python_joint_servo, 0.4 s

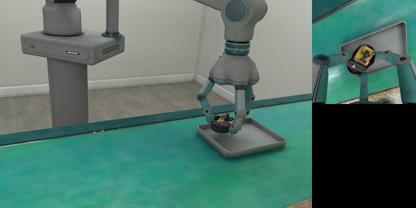R joints -72 75 0 27 0 74 -11, 332 731 59, 2 6 -100, 12 99 7, 72, tips 0 -47 179, 39 23 179, -39 22 178. Camera 1062 753 388, -88 -28 -39, -33 94 8
arm.servo_j([-1.257, 1.315, 0.003, 0.471, -0.005, 1.292, -0.192])
arm.gripper.move(0.072)
arm.move_thumb(0.000, -0.047, 0.179)
arm.move_index(0.039, 0.023, 0.179)
arm.move_middle(-0.039, 0.022, 0.178)

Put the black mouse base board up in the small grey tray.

arm.servo_j([-1.269, 1.407, -0.052, 0.389, -0.010, 1.331, -0.191])
arm.gripper.move(0.057)
arm.move_thumb(0.000, -0.039, 0.177)
arm.move_index(0.035, 0.017, 0.177)
arm.move_middle(-0.036, 0.018, 0.177)
